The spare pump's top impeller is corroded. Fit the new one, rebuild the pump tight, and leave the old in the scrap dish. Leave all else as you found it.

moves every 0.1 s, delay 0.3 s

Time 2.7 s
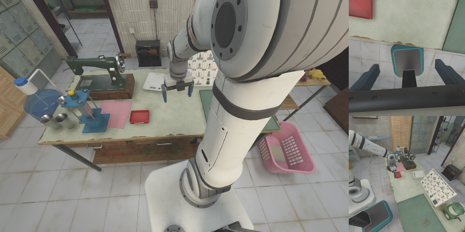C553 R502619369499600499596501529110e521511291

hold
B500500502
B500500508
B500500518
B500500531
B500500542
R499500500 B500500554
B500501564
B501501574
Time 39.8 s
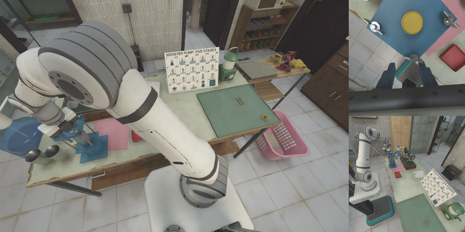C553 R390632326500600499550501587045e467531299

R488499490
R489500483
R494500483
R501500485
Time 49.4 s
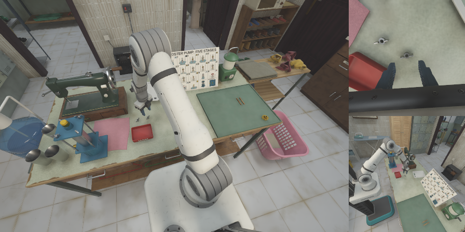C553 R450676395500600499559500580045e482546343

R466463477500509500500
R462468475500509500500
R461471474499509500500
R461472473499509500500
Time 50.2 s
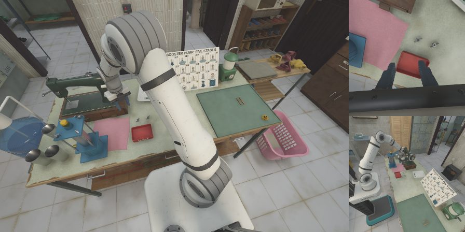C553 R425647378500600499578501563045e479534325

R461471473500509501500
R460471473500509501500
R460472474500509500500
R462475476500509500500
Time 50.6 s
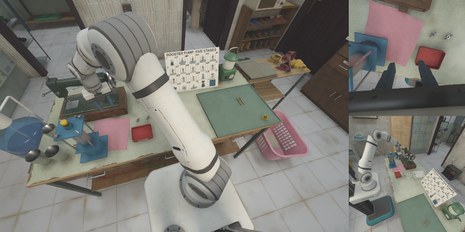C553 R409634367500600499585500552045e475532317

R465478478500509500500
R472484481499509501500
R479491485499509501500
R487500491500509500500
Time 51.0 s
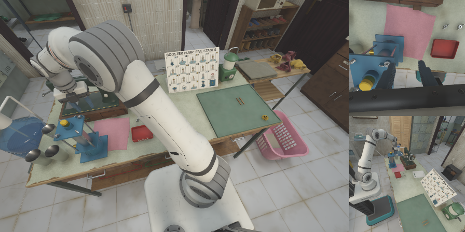C553 R393623356500600500592500540045e469533311

R494507496500508500500
R498507499500505500500
hold
hold
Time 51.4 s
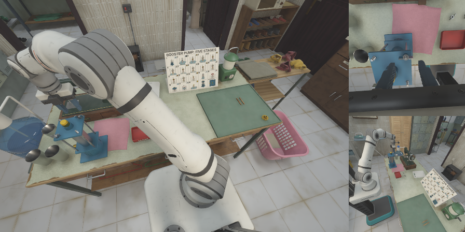C553 R385620350500600499596501528045e464536309

hold
R501506500500499500500
R501512500
R500515500500499500500
R500514500
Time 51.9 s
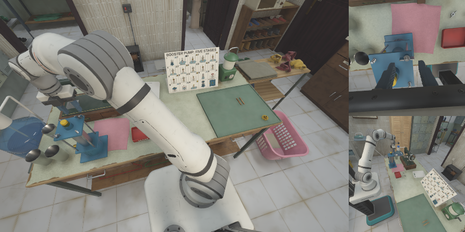C553 R385622350500600499597501525045e464536309

R501512500
R500510500
R499508500
R499507500
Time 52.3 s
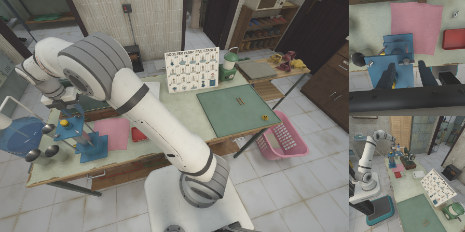C553 R385627350500600499597501526045e463538310

R500505500
R501504500
hold
hold
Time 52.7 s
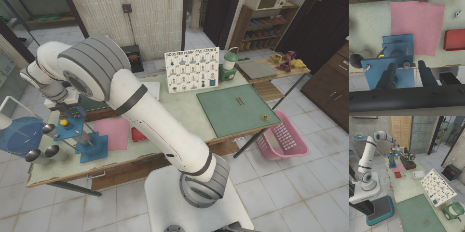C553 R385631350500600499597501526045e461539310

R500500500500500500460
R500500499500500500460
R500500499500500500460
R500499500500500500460
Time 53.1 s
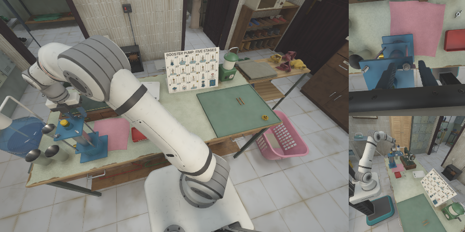C553 R385632350499600499597501526045e461539310

hold
hold
hold
hold
R500499500500478500500
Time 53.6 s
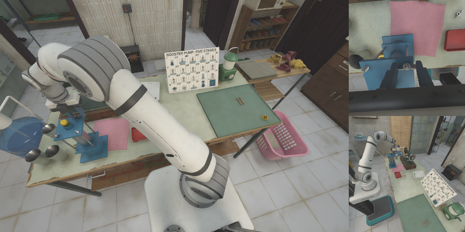C553 R385632350499600499597501526035e461539310

R500499500500457500500
R500499500500447500500
R500499500500450500500
R500499500500468500500
R500499500500488500515
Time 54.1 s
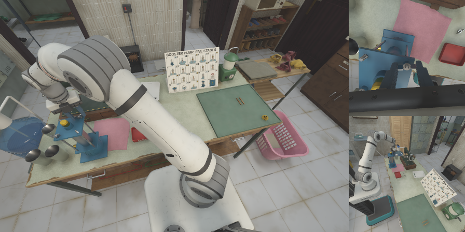C553 R384632350500600499579501561035e461539310

R500499500500498500510
hold
hold
hold
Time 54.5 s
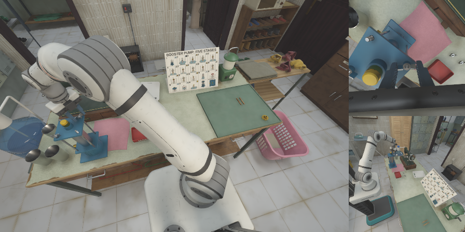C553 R383632350500600499550501587041e461539310

hold
R499500500
R493500504
R488500508
R493501511
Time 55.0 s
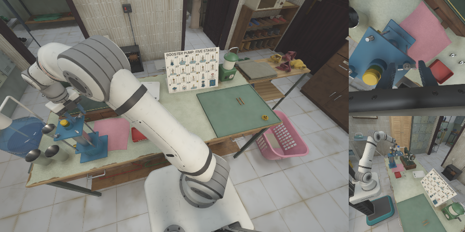C553 R383632350500600499550501587045e461539310

R503500509
R518498499
R527497490
R525498491
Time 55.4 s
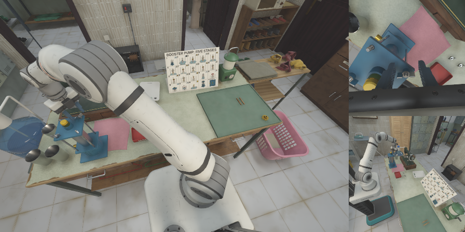C553 R381633354500600499550501587045e459542312

R517499499
R511501509
R509502515
R506501516
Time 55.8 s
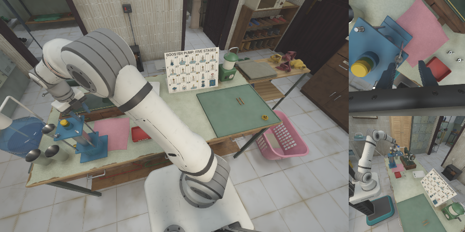C553 R389632351500600499550501587045e464536311

R499501515
R485501515
R475500515
R477501510
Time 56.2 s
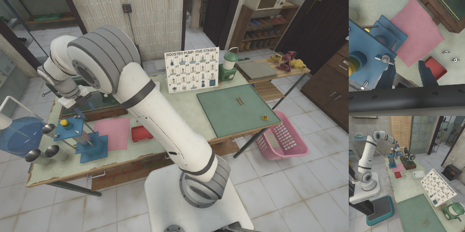C553 R392632357500600499550501587045e466536312

R484501501
R489499490
R490498483
R494499483
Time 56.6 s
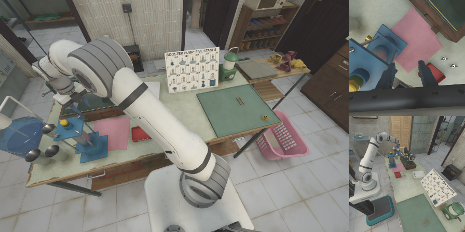C553 R384633361501600499550501587045e461542316

R502500485
R515500485
R524500485
R524500491
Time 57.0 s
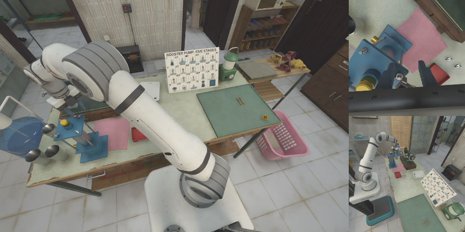C553 R381632356500600499550500587045e459543314

R517499499
R512500509
R511500516
R507500517
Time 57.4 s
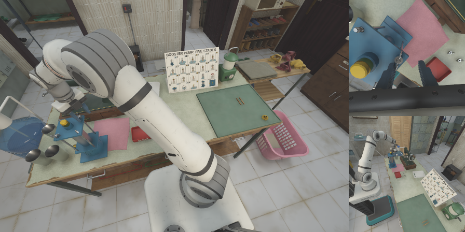C553 R389632351500600499550501587045e464536311

R500500515
R486500514
R476500515
R476501509
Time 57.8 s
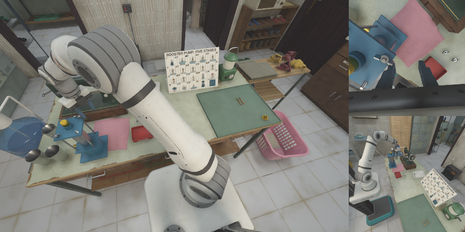C553 R392632357500600499550501587045e466536312

R483501501
R488500490
R489499483
R493499482
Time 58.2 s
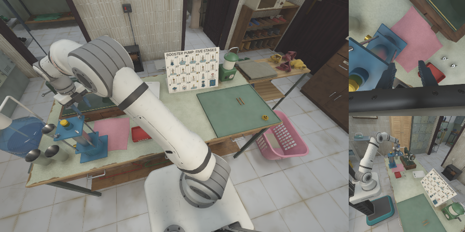C553 R385633361501600499550501587045e461542316

R500499484
R514500485
R524500485
R523500490
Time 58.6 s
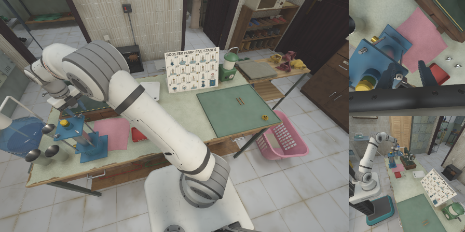C553 R381633356500600499550500587045e459543314

R516499499
R512500510
R511500516
R506500516
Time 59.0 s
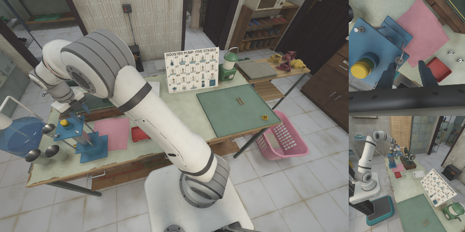C553 R389632351500600499550501587045e464536311

R499500515
R486500515
R476499516
R477500510
